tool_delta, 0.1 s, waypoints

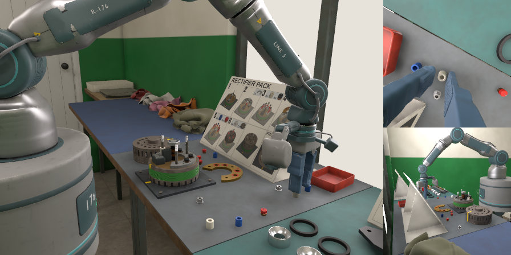R 274 367 723, 0 100 0, -77 0 -64, 23. Camera 399, 0 27 96, 100 0 0

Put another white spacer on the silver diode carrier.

R500500502500500499500
